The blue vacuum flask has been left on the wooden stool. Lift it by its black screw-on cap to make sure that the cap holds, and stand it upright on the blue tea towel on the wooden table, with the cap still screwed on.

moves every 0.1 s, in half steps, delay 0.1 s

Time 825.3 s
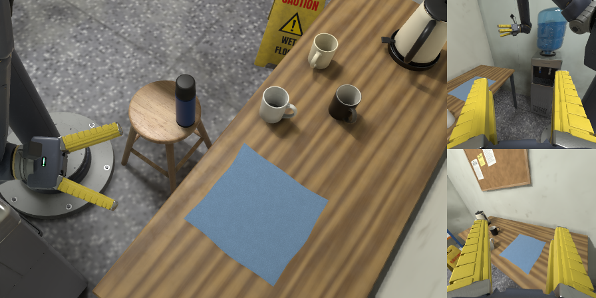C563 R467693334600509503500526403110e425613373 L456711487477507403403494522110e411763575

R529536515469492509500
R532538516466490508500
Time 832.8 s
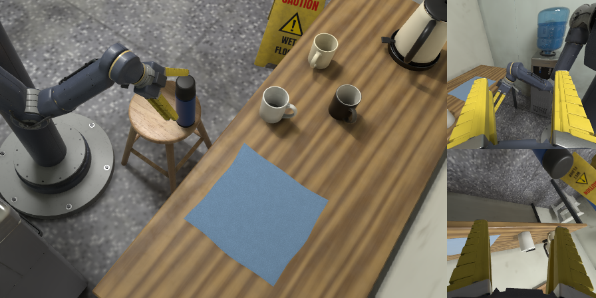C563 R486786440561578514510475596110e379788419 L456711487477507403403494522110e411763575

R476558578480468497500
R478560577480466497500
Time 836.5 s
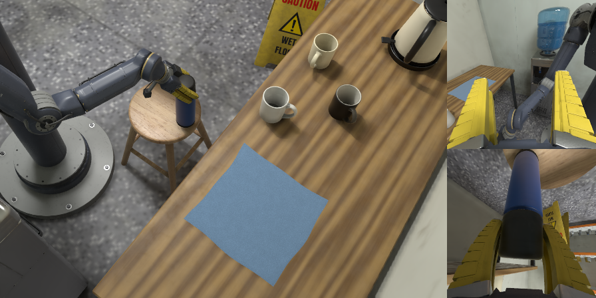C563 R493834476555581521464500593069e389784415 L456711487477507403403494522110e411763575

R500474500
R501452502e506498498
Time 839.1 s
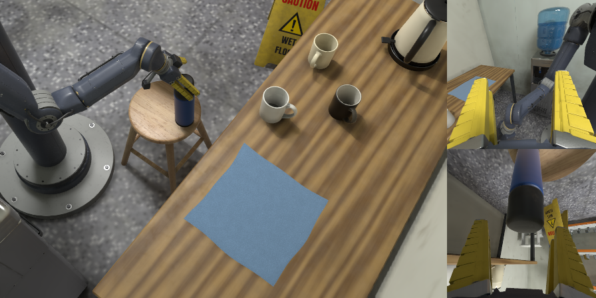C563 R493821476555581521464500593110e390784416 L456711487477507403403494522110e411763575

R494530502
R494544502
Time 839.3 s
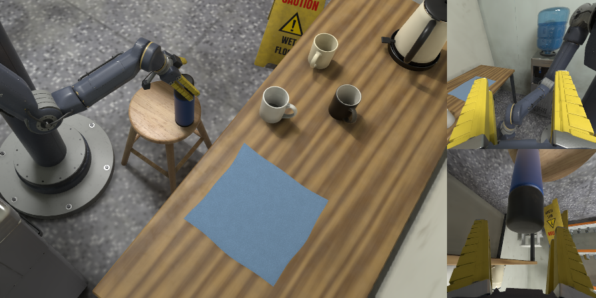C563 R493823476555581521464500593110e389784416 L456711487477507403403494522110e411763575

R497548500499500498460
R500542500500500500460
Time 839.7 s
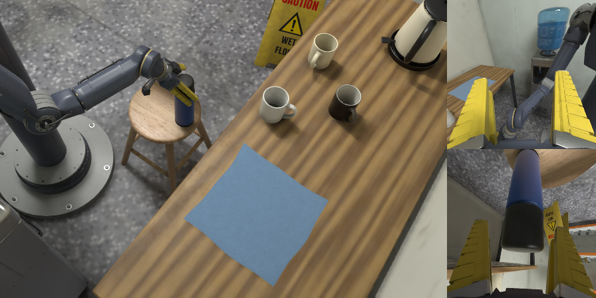C563 R493833476555581521464500593106e389785416 L456711487477507403403494522110e411763575

R499504498500500500460
R500500500500500500460
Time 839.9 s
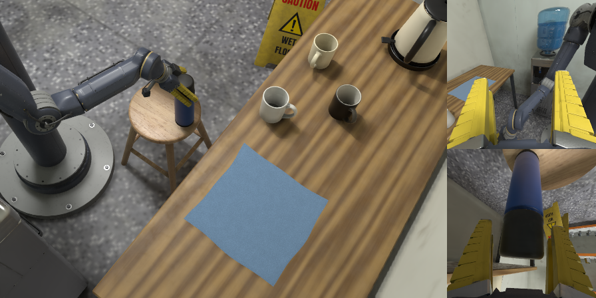C563 R492834476555581521464500593089e389785415 L456711487477507403403494522110e411763575

R500500500500500500460
R500500500500500500460
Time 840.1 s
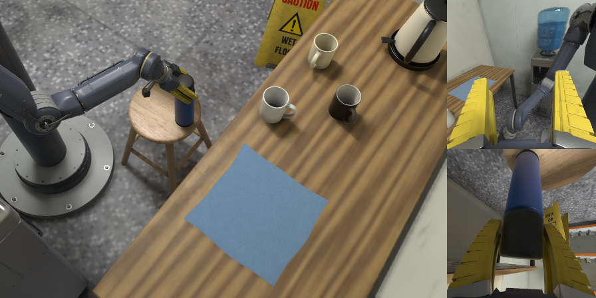C563 R492834476555581521464500593070e389785416 L456711487477507403403494522110e411763575

R502500499500500500490
R500498500500500500490
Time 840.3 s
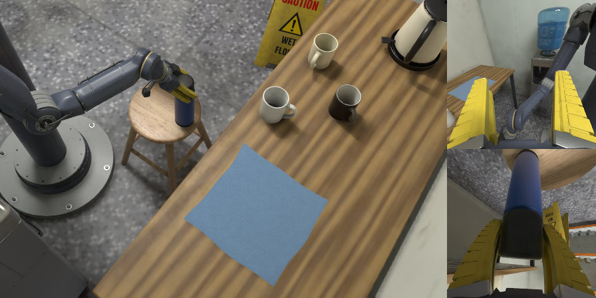C563 R492834476555581521464500593069e389785415 L456711487477507403403494522110e411763575

R500488500500500500490
R500474500
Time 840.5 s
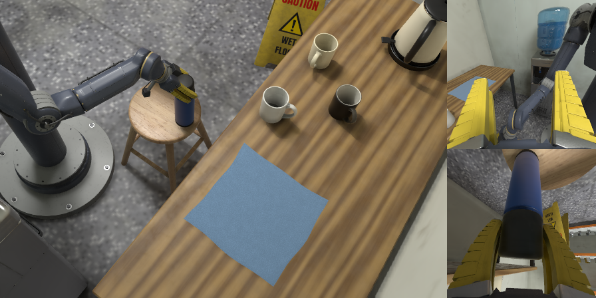C563 R492834476554581521464500593069e388785415 L456711487477507403403494522110e411763575

R501454502
R500442500
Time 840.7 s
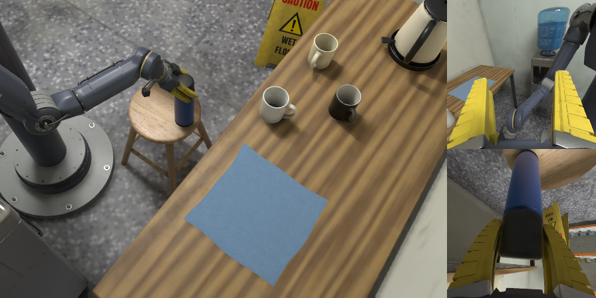C563 R492829476554581521464500593069e388785416 L456711487477507403403494522110e411763575

R500446500
R500460500e503498498
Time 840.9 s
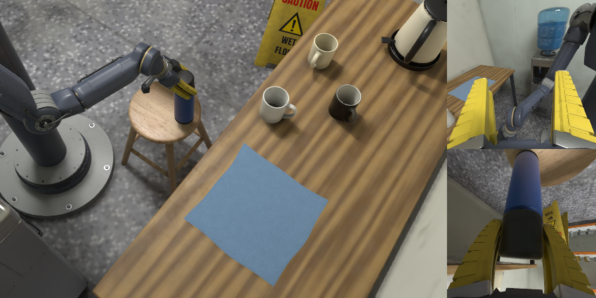C563 R492825476554581521464500593069e388785416 L456711487477507403403494522110e411763575

R501478502
R500490500
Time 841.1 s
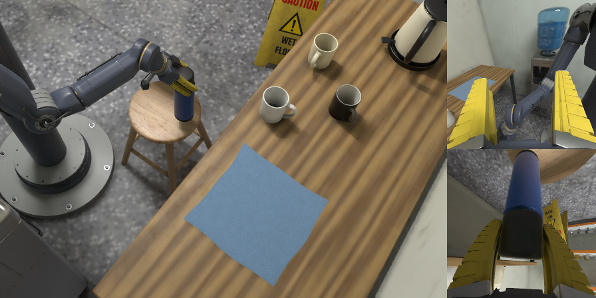C563 R492822476555581521464500593069e389784416 L456711487477507403403494522110e411763575

hold
hold
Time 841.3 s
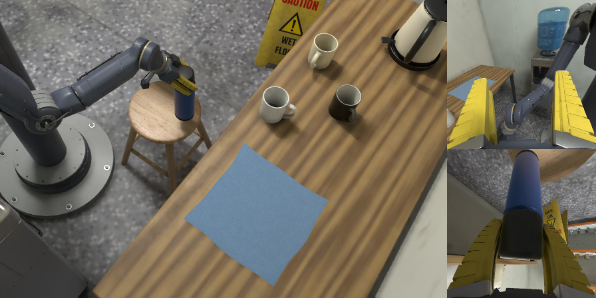C563 R492821476555581521464500593069e389784416 L456711487477507403403494522110e411763575

R500478493
R498456487
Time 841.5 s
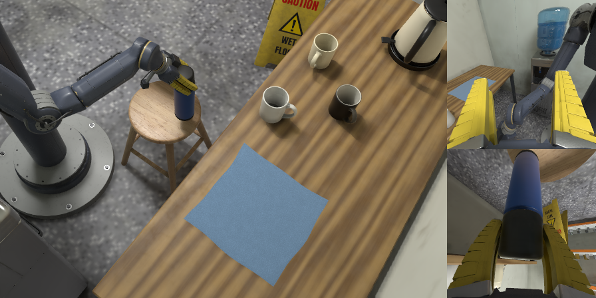C563 R492821476555581521464500593069e389784416 L456711487477507403403494522110e411763575

R500430480
R501412474
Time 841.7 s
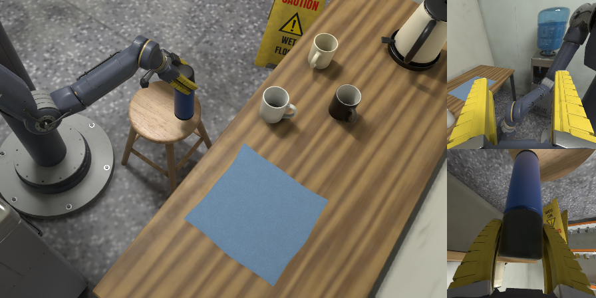C563 R492816474554581521464500593069e389784416 L456711487477507403403494522110e411763575

R501398469500502497500
R503392468500504497500
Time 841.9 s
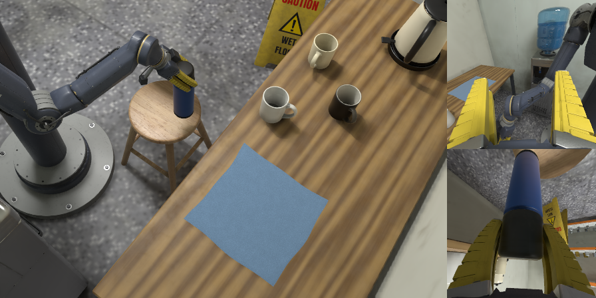C563 R492806471554581521464500593069e390784416 L456711487477507403403494522110e411763575

R506388465e527488512
R509390466499504498500e533484517
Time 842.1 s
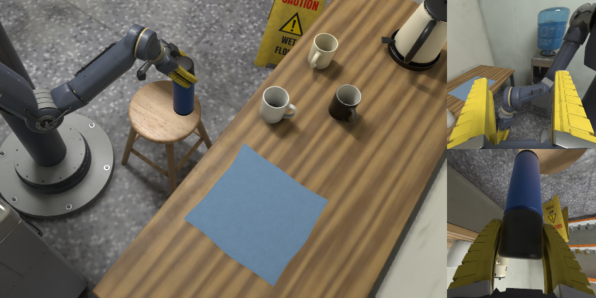C563 R493791467555581520466500594069e393783418 L456711487477507403403494522110e411763575

R512390463499506498500
R514390462500508500500
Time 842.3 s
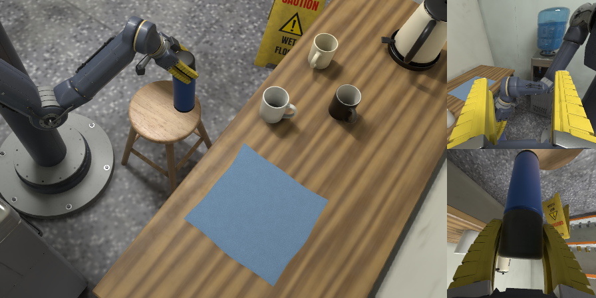C563 R493783464555581519467500594069e397781421 L456711487477507403403494522110e411763575

R519392458502508499500
R521396454500510497500
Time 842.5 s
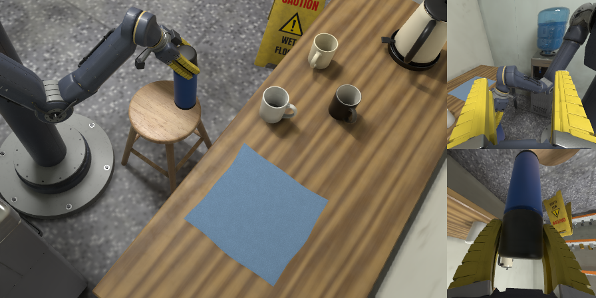C563 R495772459555582518469500595069e401777426 L456711487477507403403494522110e411763575

R527398450499512498500
R530402447499512498500e558454534
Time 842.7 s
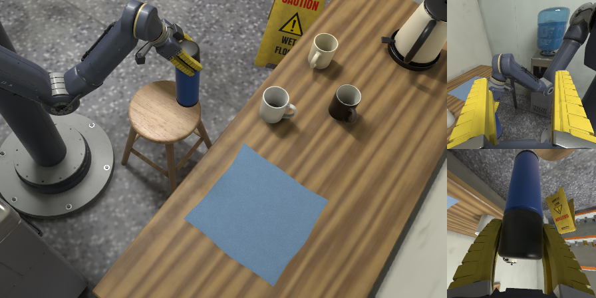C563 R498759453556581515474500597069e407773431 L456711487477507403403494522110e411763575

R535406441499514498500
R539414433499516498500
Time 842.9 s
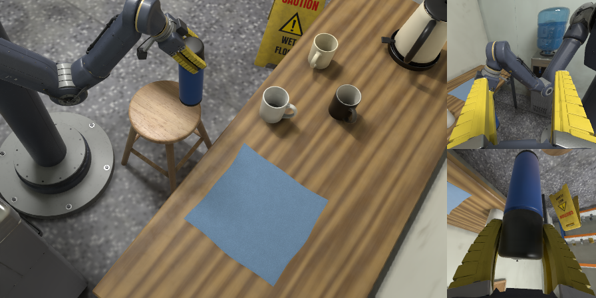C563 R501751448557581513477500597069e414767434 L456711487477507403403494522110e411763575

R543422427499516498500
R547430422499516498500
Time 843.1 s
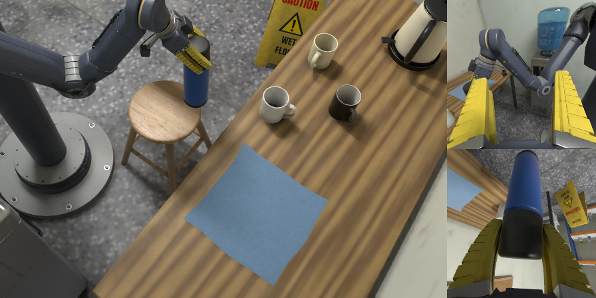C563 R506741439558581509484500599069e420761435 L456711487477507403403494522110e411763575

R549440415499518498500e557452467
R551450411500518500500
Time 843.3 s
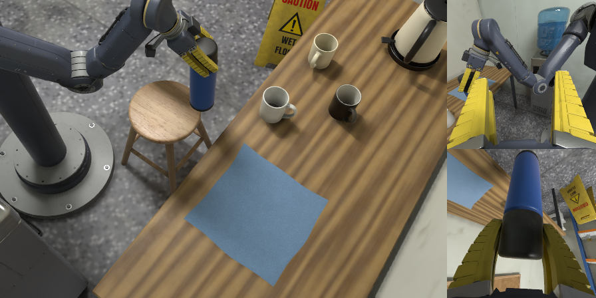C563 R510736432558581507488500599069e426756432 L456711487477507403403494522110e411763575

R552460406500518500500
R552468403499518498500
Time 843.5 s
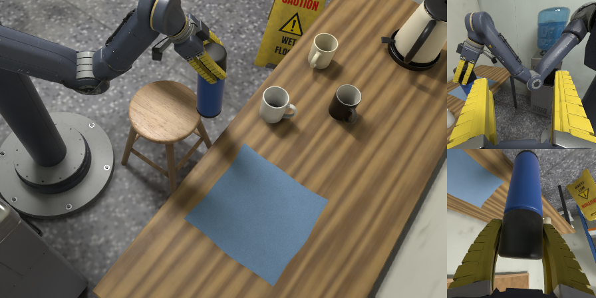C563 R516731423558581503495500600069e432751426 L456711487477507403403494522110e411763575

R552476400499518498500
R550484400500516500500e527470410
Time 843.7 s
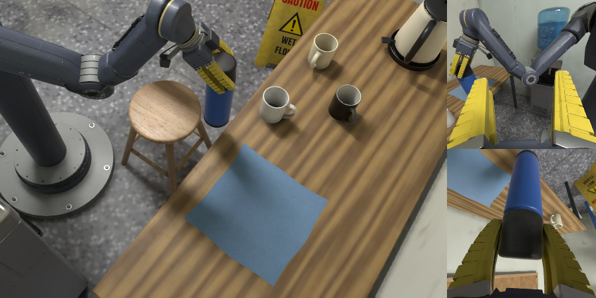C563 R522729412559581499502500600069e435748418 L456711487477507403403494522110e411763575

R550492400500516500500e522472406
R548498398500514500500
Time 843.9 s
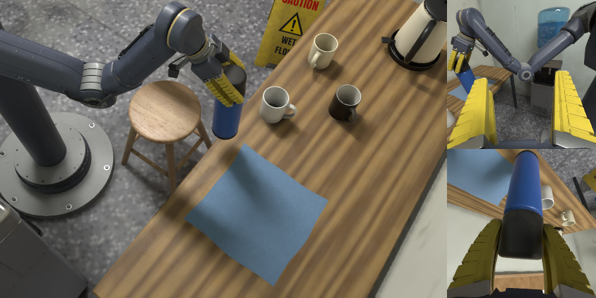C563 R527728402558581495508500600069e438745408 L456711487477507403403494522110e411763575

R547504397500512500500
R546508398500512500500
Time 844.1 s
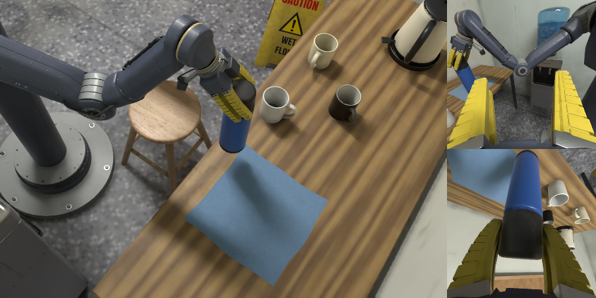C563 R534729388558581492514500599069e439742399 L456711487477507403403494522110e411763575

R543518397500512500500
R542524400500510500500
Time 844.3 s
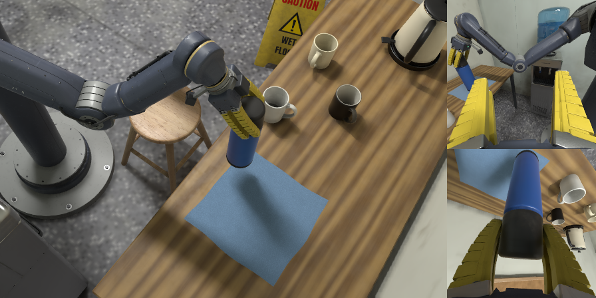C563 R539731377558581489518500598069e440739390 L456711487477507403403494522110e411763575

R539532403500508500500
R535538411499506498500
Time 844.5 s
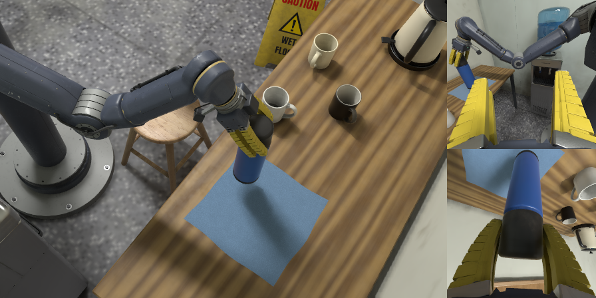C563 R543733369557581488521500598069e439736383 L456711487477507403403494522110e411763575

R525546431
R515548454
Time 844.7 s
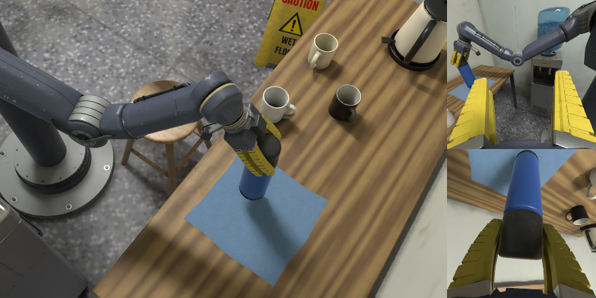C563 R547740358558580486523500597069e438734378 L456711487477507403403494522110e411763575

R508540477
R501530492
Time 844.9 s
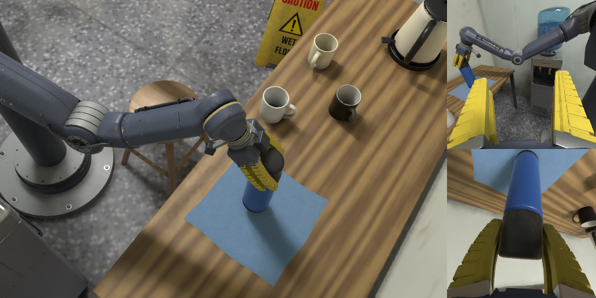C563 R548744356558581486522500597069e437735376 L456711487477507403403494522110e411763575

R498522501
R498518501
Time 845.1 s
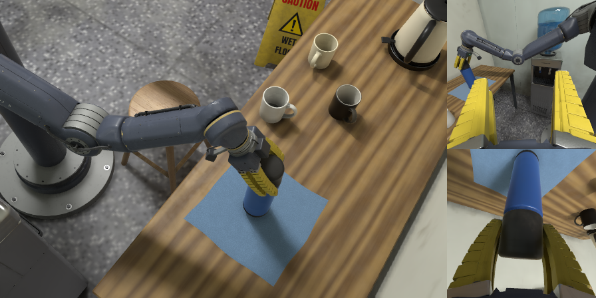C563 R548747355558581486523500597069e437736376 L456711487477507403403494522110e411763575

R498508501
hold
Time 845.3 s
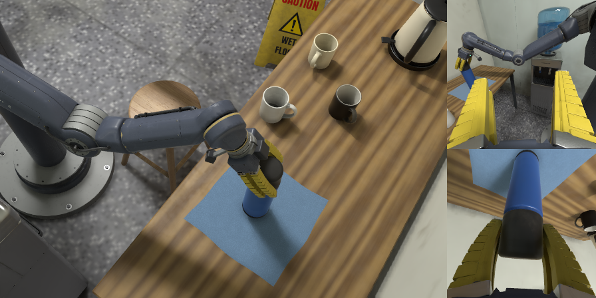C563 R548748355558581486523500597069e436737376 L456711487477507403403494522110e411763575

R498502501
hold
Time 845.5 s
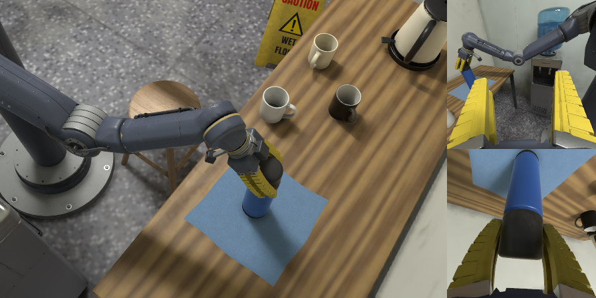C563 R548748355558581486523500597069e436737376 L456711487477507403403494522110e411763575

R500504500501500502527
hold
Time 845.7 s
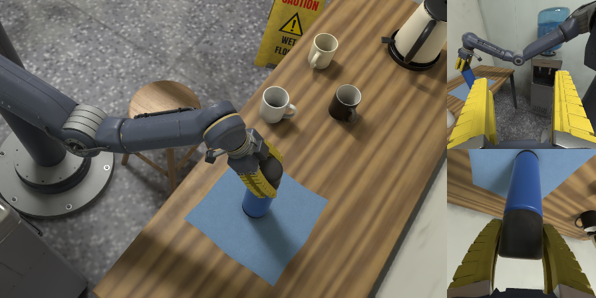C563 R548748355558581487523500597069e436737376 L456711487477507403403494522110e411763575

hold
hold
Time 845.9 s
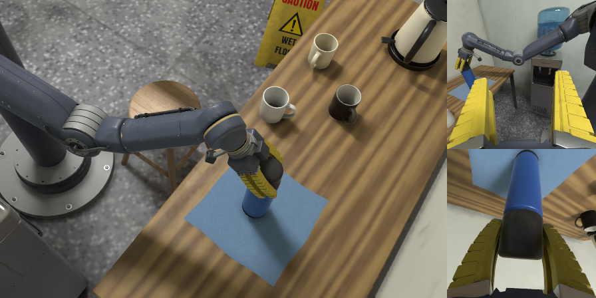C563 R548749355557581487523500597084e436737376 L456711487477507403403494522110e411763575

hold
hold
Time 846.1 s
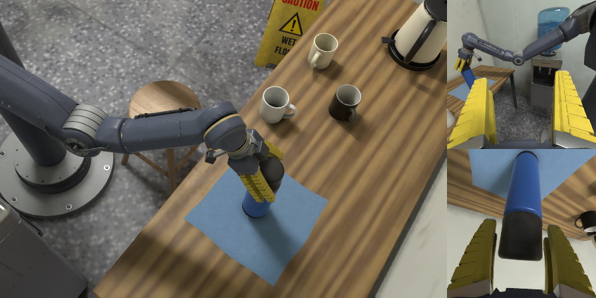C563 R548749355557581487523500597098e436737376 L456711487477507403403494522110e411763575

R498498501500500500512
R491488502
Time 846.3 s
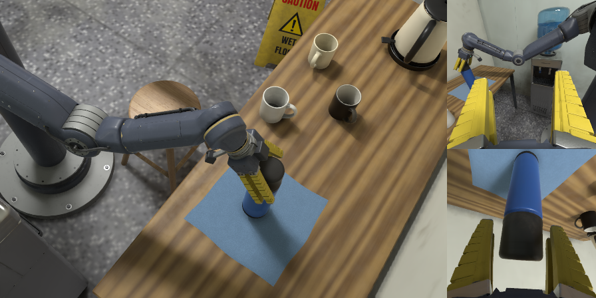C563 R548749355557581487523500597100e436737376 L456711487477507403403494522110e411763575

R481474504
R468456507
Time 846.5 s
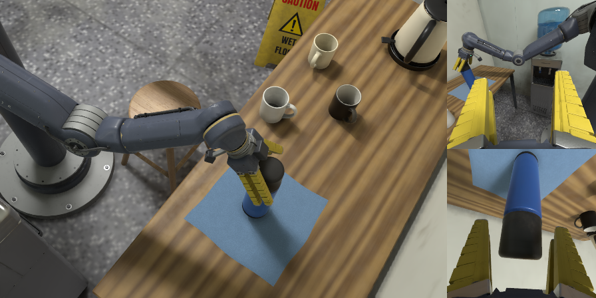C563 R546746356557581487522500597110e436737376 L456711487477507403403494522110e411763575

R457440510e496508505
R447428513e500506510
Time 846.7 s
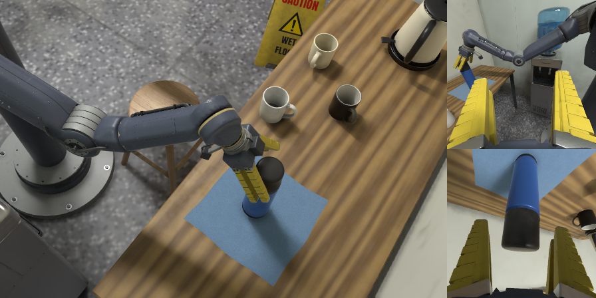C563 R543742357558581487522500597110e435739377 L456711487477507403403494522110e411763575

R442424513
R447428513
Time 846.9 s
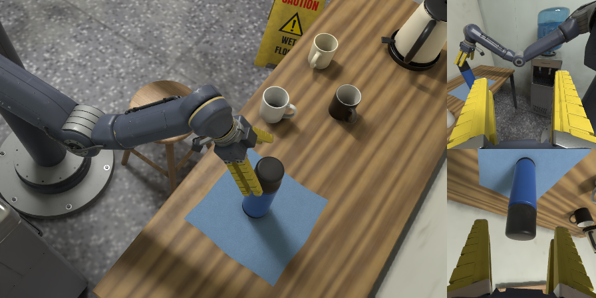C563 R536734358558580487522500597110e436739379 L456711487477507403403494522110e411763575

R453438511
R463452508
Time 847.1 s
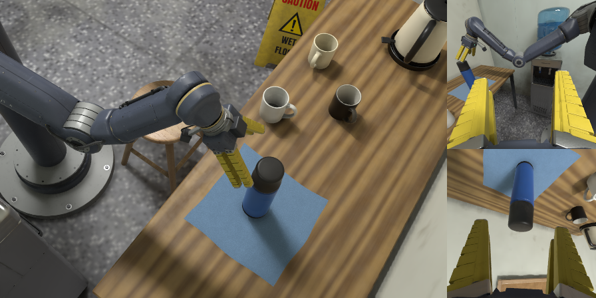C563 R531726359558580487522500597110e437739382 L456711487477507403403494522110e411763575

R476468508
R490484503
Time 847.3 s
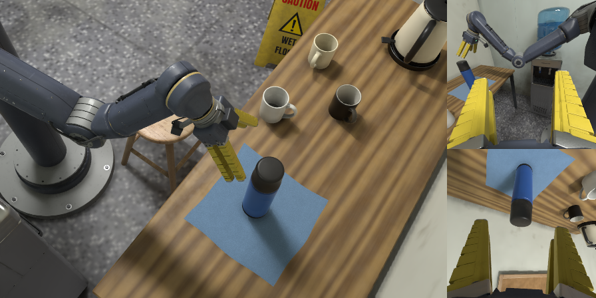C563 R527721360558580487522500597110e438738385 L456711487477507403403494522110e411763575

hold
hold
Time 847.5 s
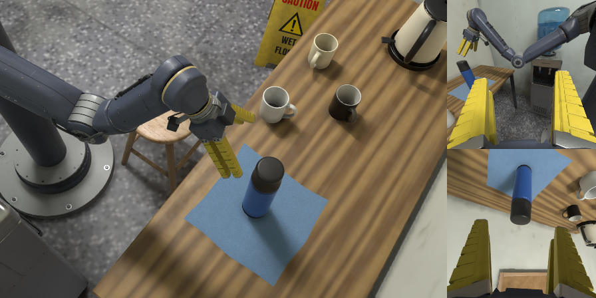C563 R526720361558581487522500597110e439738385 L456711487477507403403494522110e411763575

R500500500
hold
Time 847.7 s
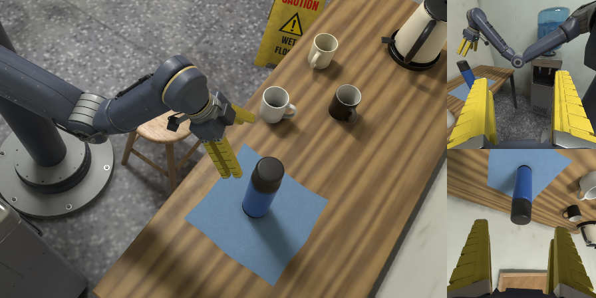C563 R526720361557581487522500597110e439738385 L456711487477507403403494522110e411763575

hold
hold
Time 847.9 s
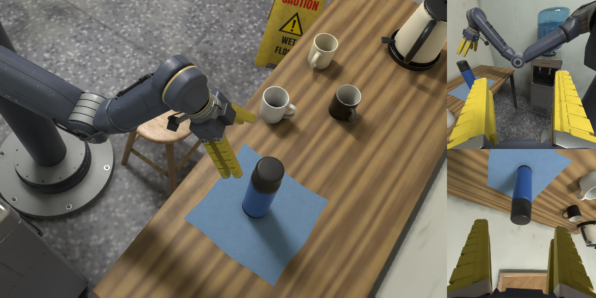C563 R526720361557581487522500597110e439738385 L456711487477507403403494522110e411763575

hold
hold
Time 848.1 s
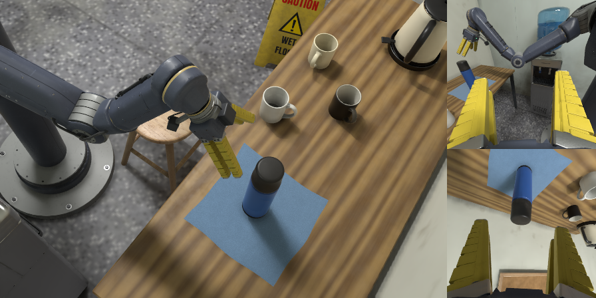C563 R526720361557581487523500597110e439738385 L456711487477507403403494522110e411763575

hold
hold
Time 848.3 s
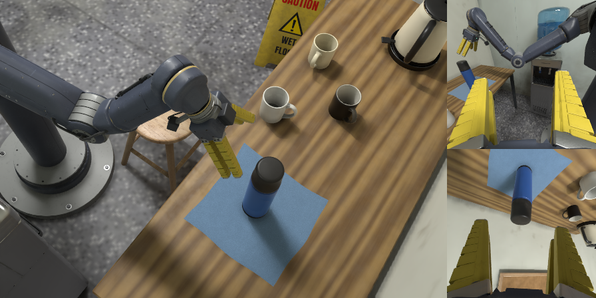C563 R526720361557581487523500597110e439738385 L456711487477507403403494522110e411763575

done
